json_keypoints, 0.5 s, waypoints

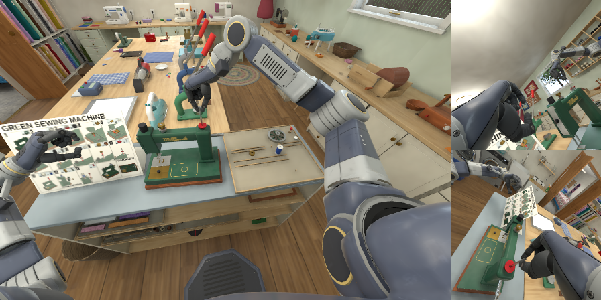R 554 -15 324, 0 5 -100, 34 94 5, 0, tips 15 39 124, 16 54 125, 7 45 63, -10 43 56, -22 41 51. L 515 364 273, 46 -79 -41, -23 34 -91, 12, tips 17 -28 106, 17 -66 108, 6 -43 74, -10 -40 66, -21 -39 59. Base. Head -11 50. Camera 110 -14 622, 63 -13 -77, -20 -98 0
{"right": {"points": [553.8, -21.3, 444.1, 550.6, -24.5, 323.8, 557.4, -5.7, 324.8], "thumb": [15.0, 38.6, 123.9], "index": [16.3, 54.0, 125.4], "middle": [6.6, 44.7, 63.1], "ring": [-10.1, 43.3, 55.6], "little": [-21.7, 41.3, 51.2]}, "left": {"points": [459.7, 458.6, 321.7, 511.4, 369.5, 258.2, 518.6, 358.7, 287.3], "thumb": [17.4, -27.8, 106.1], "index": [17.5, -65.9, 107.8], "middle": [6.4, -43.4, 73.8], "ring": [-9.8, -40.4, 66.2], "little": [-21.4, -39.3, 59.2]}, "base": [0.0, 0.0, 0.000], "head": [-0.200, 0.869]}

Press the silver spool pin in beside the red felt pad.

{"right": {"points": [554.1, -21.0, 443.6, 550.8, -24.3, 323.3, 557.6, -5.5, 324.2], "thumb": [16.9, 52.5, 118.9], "index": [18.4, 40.7, 120.3], "middle": [6.6, 44.6, 62.9], "ring": [-10.4, 42.8, 55.7], "little": [-21.3, 41.3, 51.2]}, "left": {"points": [459.8, 458.6, 321.7, 511.5, 369.5, 258.2, 518.7, 358.7, 287.2], "thumb": [17.0, -27.7, 106.0], "index": [17.5, -65.8, 107.8], "middle": [6.3, -43.9, 73.1], "ring": [-9.8, -40.4, 66.3], "little": [-21.2, -39.3, 58.6]}}
